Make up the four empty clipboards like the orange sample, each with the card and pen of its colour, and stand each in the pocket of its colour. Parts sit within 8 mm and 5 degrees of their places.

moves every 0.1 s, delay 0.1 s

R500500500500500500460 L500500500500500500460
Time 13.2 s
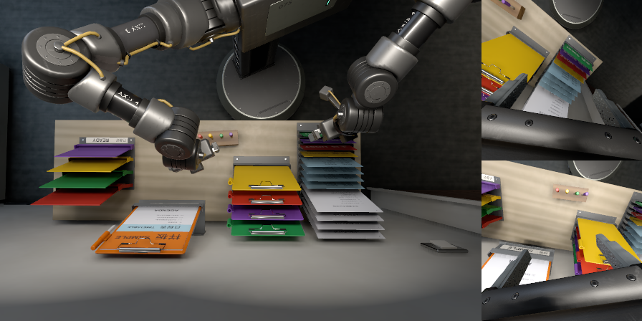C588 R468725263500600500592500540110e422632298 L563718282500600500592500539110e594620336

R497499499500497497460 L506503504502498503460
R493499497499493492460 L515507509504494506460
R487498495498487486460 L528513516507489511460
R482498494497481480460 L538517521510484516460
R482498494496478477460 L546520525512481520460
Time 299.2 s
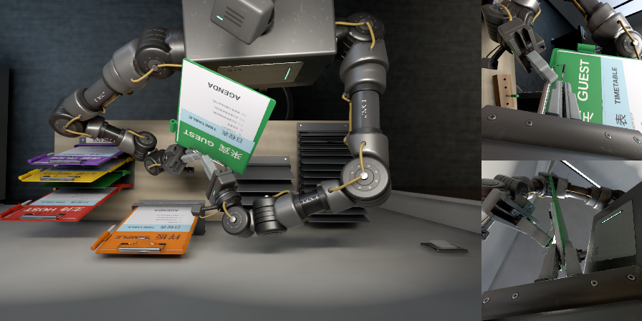C588 R472726266576436511537556574012e368739295 L473720261453545576529427562003e569671246

hold
L499496494
R503502505 L501498499
L503499504
L505500507
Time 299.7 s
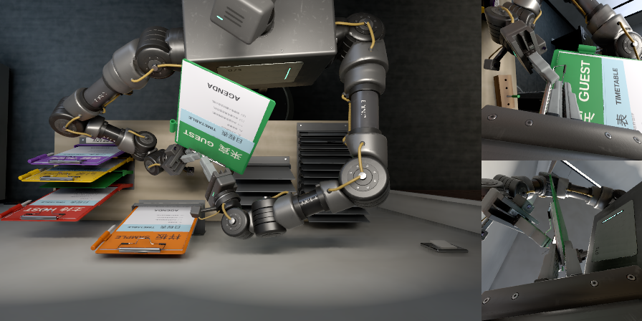C588 R472727267576436511536556575012e368739295 L474720262452545575529427562003e570671246

L505500509
L505501509
L504501508500499500510
hold
hold
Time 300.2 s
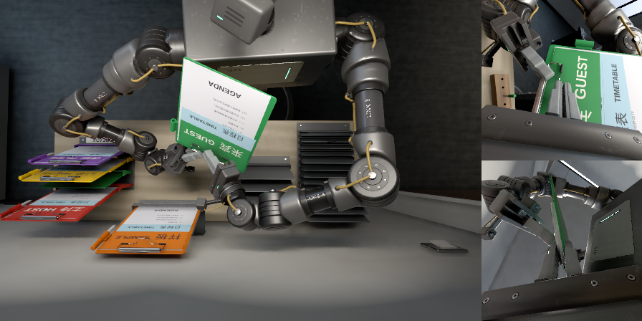C588 R472727268577437513534557574012e368738295 L476721266451545574529428563008e573670246

L501500501
hold
hold
hold
L497493493
L496485487501499500509
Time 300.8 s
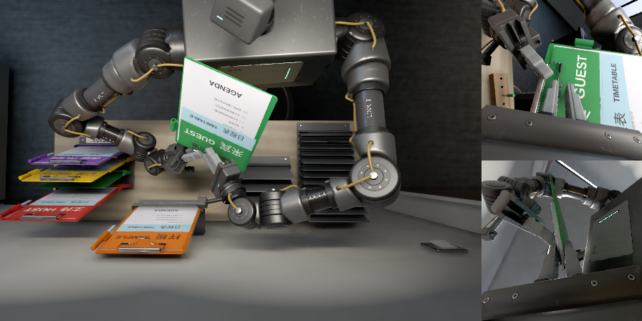C588 R472727267577437513534557575012e368738295 L476721267451545575528427563013e573670246

L500484487505497497500
L507488491511494495500
L516490494518490491500
L525490496524487488500
L531489497529484485500
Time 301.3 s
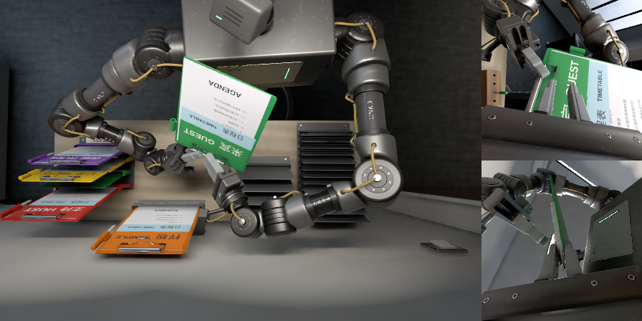C588 R472727267577437513534557575012e368738295 L480713261446534577512412547022e582677244

L533489498532482484500
L534489497534481483500
L534489497534481483500e558538511
L534489497534481483500e557533516
L533488497534481483500e554529520
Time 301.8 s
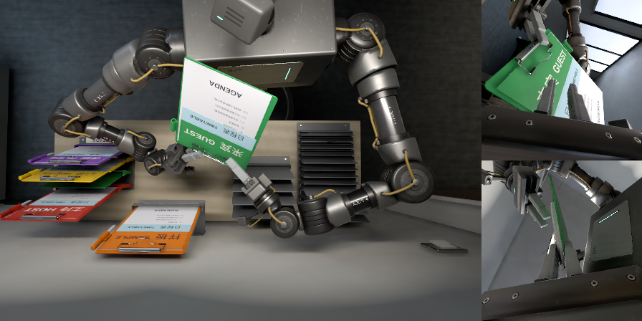C588 R472727267577437513534557575012e368738295 L496708259430512570479402496022e610696248

L533489497534481483500e553527526
L533489496533482483500e550520529
L530491498530484485500e544510528
L524493502525486488500e535507525
L515496510518490491500e526504520
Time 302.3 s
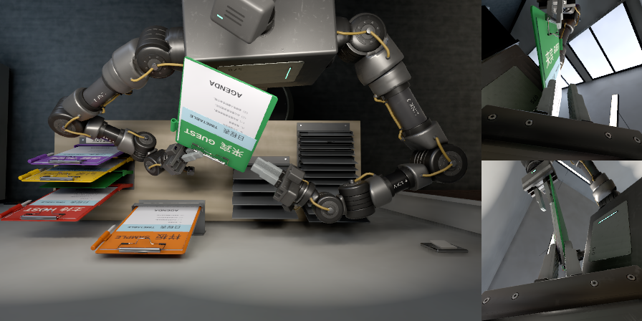C588 R472727268577437513534557575012e368738295 L513703258411501546466433434022e634705261

L507498518512494494500e518502515
L501503524506497497500e510504509
L496503525e504504504
L490503520e496503497
L485502513e489501491
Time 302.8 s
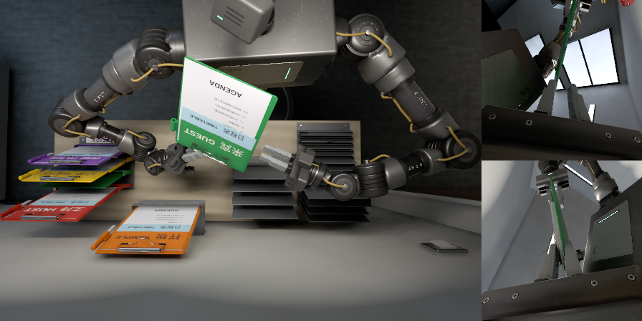C588 R472727268577437513534557575012e368738295 L513704268408501540466442426022e638706265

L481500509e485501488
L479501509e484500487
L480500509e482501487
L483500508500500500478e485500489
Le491501494
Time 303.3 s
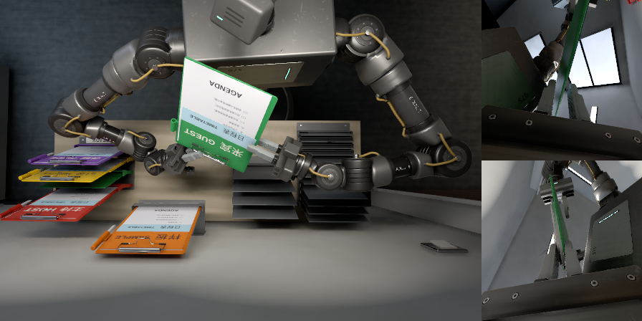C588 R472727267577437513534557575012e368738295 L504704272409501541466442426022e631706259

L497500502
hold
hold
hold
hold
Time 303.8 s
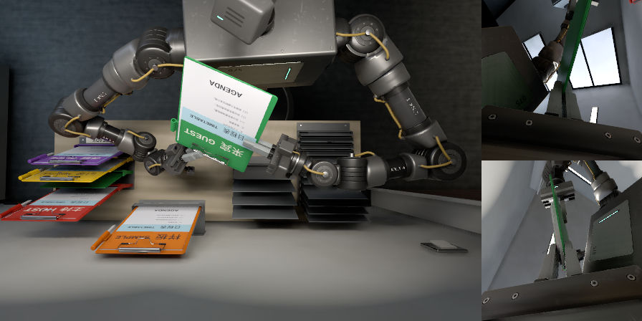C588 R472727267577437513534557575012e368738295 L502704273409501540466442426003e630707259

hold
R500499500500500500514
hold
hold
hold
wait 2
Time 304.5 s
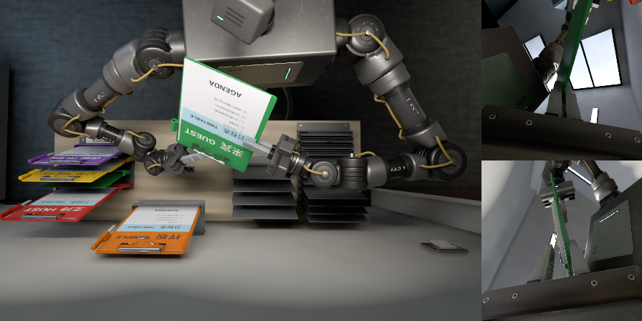C588 R472727267577437513534557575026e368738295 L502704273409502541466442426003e630706259

R495504500
R484511500
R474518500
R468522500500499501500
R471522503502497504500
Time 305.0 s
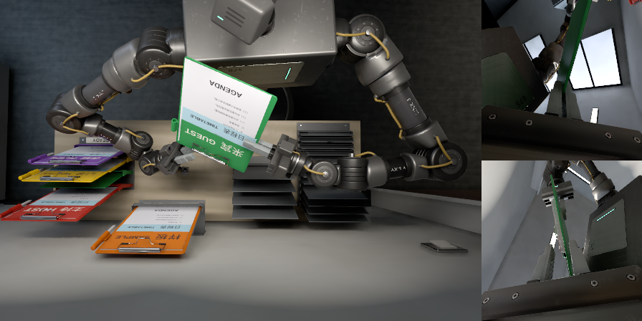C588 R461734267578438513533557575026e366738299 L502704273409502541466442426003e630706259

R480520508504495508500
R491520515508493515500
R498523521511489521500
R501527526513486527500 L499501496497500502500
R503531530514485532500 L495505487491499505500
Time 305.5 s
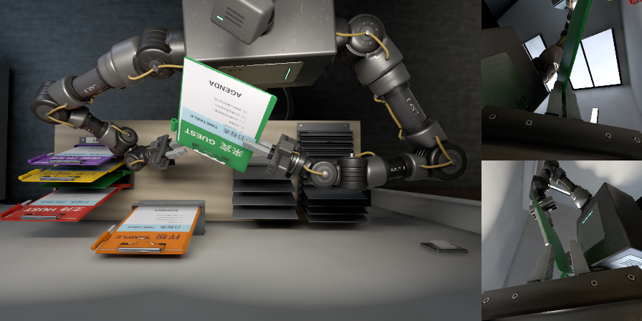C588 R458746277591464519501548587026e359725305 L502705272409503541466439428003e630706259

R507533529513485536496 L490509475484497508500
R512534526510484538500 L486513466478496510500
R519534520505484539500e503487481 L489513463473496512500
R525532514500485540500e511495464 L496512465471496512500
R529531508495486540500 L509508473471496512500
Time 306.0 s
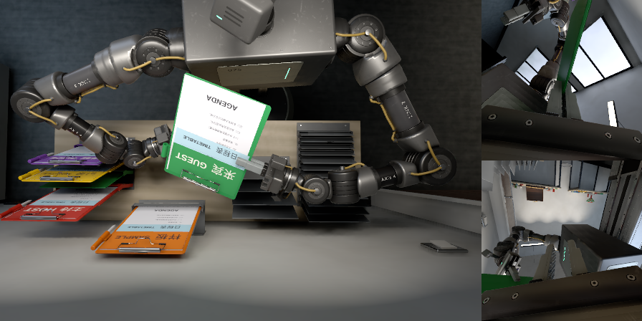C588 R465761287591515539459525588022e358715299 L497710257406502535481412455003e625709256

R532529504492486540500 L523504482470497512500e518497511
R531528501492488536500 L537500490470498512500e529495519
R527527500492490531500 L547497497471499512500e536494526
R519531500494492523500 L546496501475500510500
R512534500496495515500 L536495503481500508500
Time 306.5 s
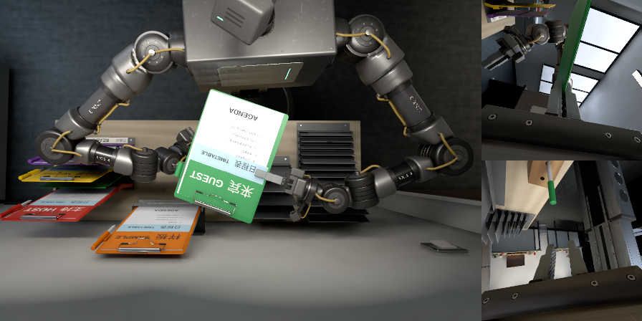C588 R480778287557566549433502575022e378718267 L517711252405501531502400507003e638706265

R505536500498498508500 L521496503488500505500
R500533501499499503500 L507497502
R498524501
R499512500
hold
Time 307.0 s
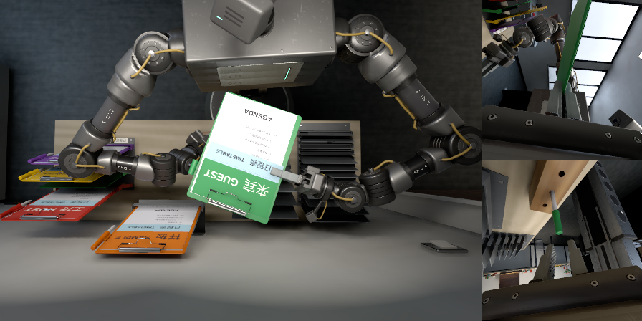C588 R480790287553569549432500574022e384726263 L520710252405501532504401514003e643705269

hold
L501499501
hold
R500506501
R501517501500500501500
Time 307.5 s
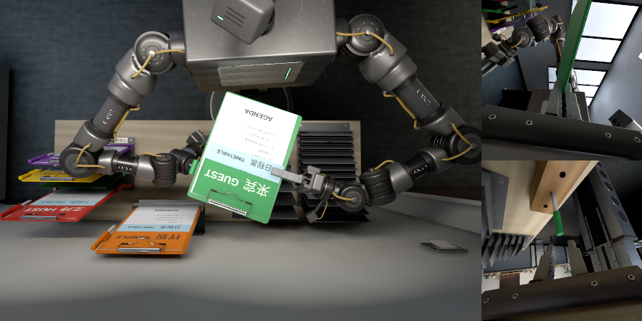C588 R480790287553569549432500574022e384726263 L520710253405501531504401514003e643705269

R501526502
R501527501500500502478
R501520501
R501510501
hold
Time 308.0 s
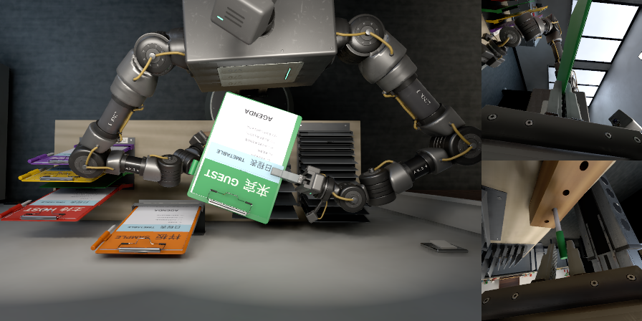C588 R481801288552570549432498573011e387732264 L520710253405501531504401514003e643705269

hold
R500493500
R500480500
R500465500 L500499500
R499457501e494473494
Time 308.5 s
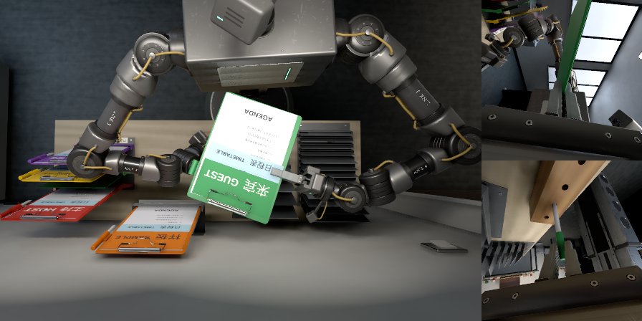C588 R481791288551571549433498574011e386728263 L520710252405501531504401514003e643705269

R495455501501501499500e488471500 L493503502497500502500
R489458501502504498500e478472511 L482509504492499503500
R475466500504509496500 L470516506487498504500
R459475500505515494500 L462519508483498505500
R446480500506520492500 L458521509481498506500
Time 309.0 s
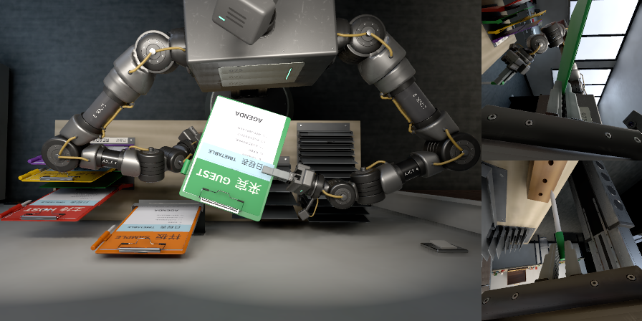C588 R469774288563565543445498583011e371715274 L508717255404502529509406534003e636708264

R441483501507522492500 L457521510481498506500e468515479
R440483501507522492500 L459521509481498506500
R440484500507523492500 L461522509481498506500
R440483498507523492500 L461522508482497506500
R439483498507523492500 L460522508482497506500
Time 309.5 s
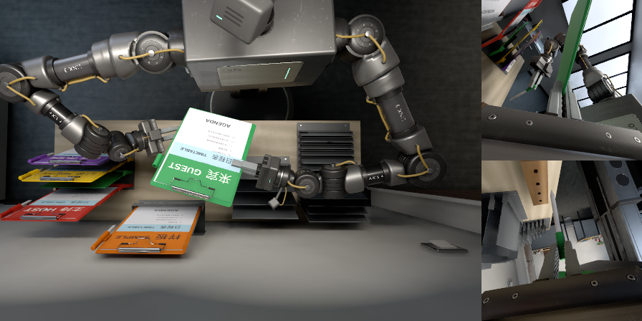C588 R442766288582552523477493597011e352700320 L489727259403502524514422561003e620717254

R438480498506522493500e499473567 L459522508481498505500
R438478499505522495500e504478560 L459522508481498505500e461518488
R442473498505520497500 L460521508481498506500
R445468499505519499500 L460521508481497506500
R451461498504516503500 L460521508481497506500
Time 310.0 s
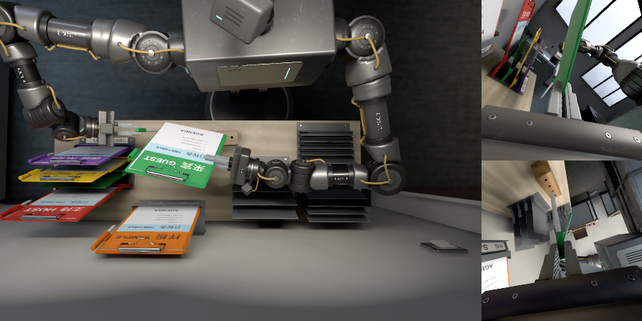C588 R408752287589545492516484597011e355688351 L466740263402501519516452586003e599727249

R460456499502513506500 L461521508482498506500
R469451498501509510500 L465518507484498505500
R477445497501505514500 L472515506487498504500
R481442493502504515500 L482509504491499503500
R483441489504505514500
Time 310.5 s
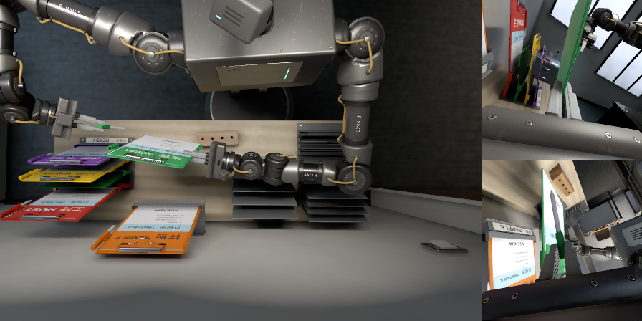C588 R393725286576562482533487594011e361675363 L452748266401499516516474595003e583736250

R481441483506507511500
R480443477507509508500
R480447473508511505500e510456472
R480451472509513504500e516450469
R487461473508511503500e515459471
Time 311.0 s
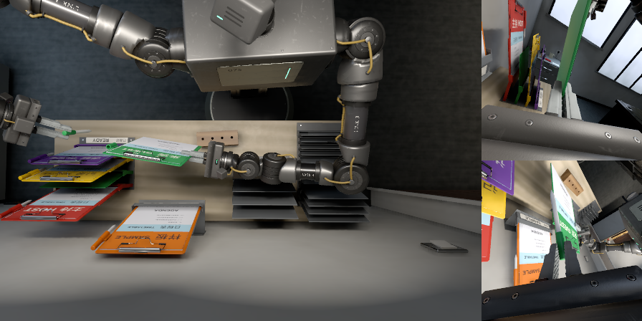C588 R383698274565574479551479584011e366653352 L452748266401499516516474595003e583736250

R498474475506508502500e508478476
R509489480503505500500e498499486
R515500485e491513493
R513505491e490515497
R507503496500500500500e494509498
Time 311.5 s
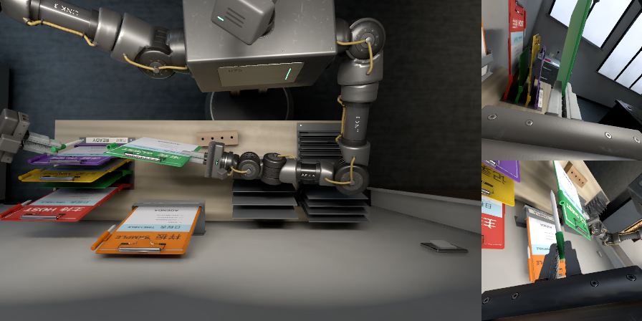C588 R387695266563575479555476580011e366650345 L452748266401499516516474595003e583737250

Re498502500
hold
hold
hold
hold
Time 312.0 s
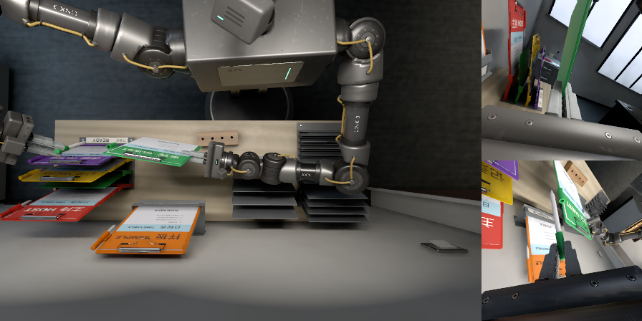C588 R388694266563575479556476580011e366651345 L452748266401499516516474595003e583736250

hold
hold
R513502497
R525503494499500499500
R531504492
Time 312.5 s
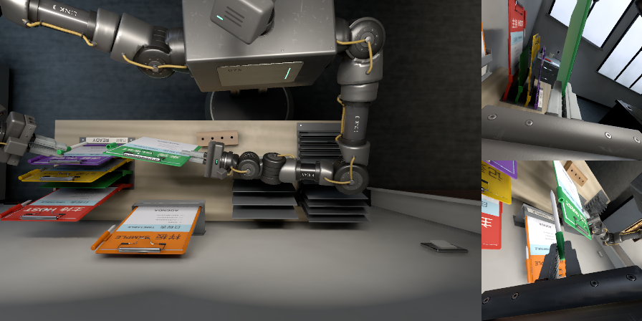C588 R392695265563575479555476580011e364655345 L452748266401499516516474595003e583736250

R529504492499501498500
R522507495
R512510499
R505513503
R502514504
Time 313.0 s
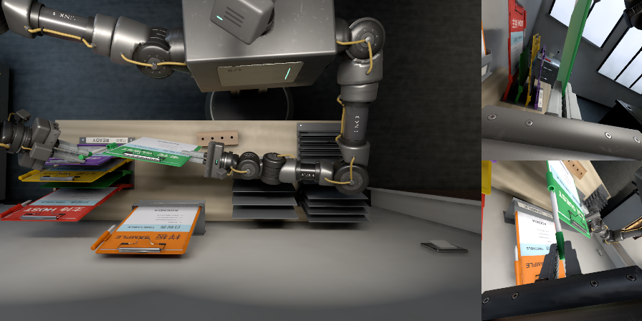C588 R401700263564574477556476579011e359665344 L452748266401499516516474595003e583736250

R501517505
R501521506
R502530509
R503538511
R502536510
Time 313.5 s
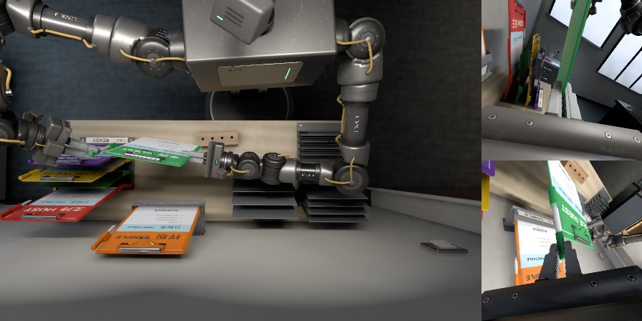C588 R402715267564573477556476580011e357673348 L452748266401499516516474595003e583736250

R502528508
R501520506
R501514504
R501508503
hold
